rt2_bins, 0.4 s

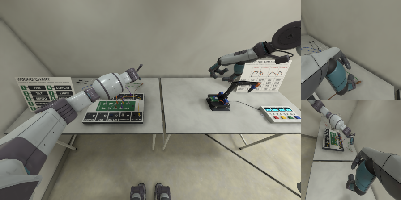R 563 -370 391, 0 -1 -100, 57 82 0, 9, tips 24 37 133, 26 79 136, 9 54 93. L 895 124 141, 46 -38 -80, -63 -78 1, 9, tips 24 -37 133, 26 -79 135, 9 -54 93. Base. Head 0 51. Camera 134 0 740, 63 0 -78, 0 -100 0

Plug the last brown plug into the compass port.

0 128 128 128 128 128 128 236 128 128 128 128 128 128 128 128 128 139 116 66 120 118 155 236 128 128 128 128 128 128 128 128 128 128 128 128 128 128
